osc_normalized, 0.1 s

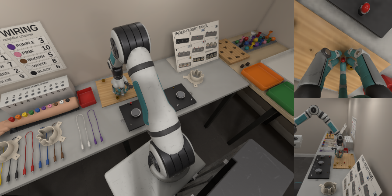R 613 -98 29, -1 0 -100, 59 81 0, 25, tips 0 -20 147, 19 -6 147, 12 16 147, -12 17 147, -20 -6 147. Base. Head -37 54. Camera 2 142 816, 47 -36 -81, -60 -80 0

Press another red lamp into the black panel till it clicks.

[0.000, 0.000, 0.000, 0.000, 0.000, 0.000, 0.69, 0.000, 0.006, 0.000, -0.006, 0.000, 0.000, -0.004, -0.007, -0.001, 0.000, 0.000, 0.000, 0.006, 0.003, 0.000, 0.000, 0.000, 0.000, 0.000, 0.000]
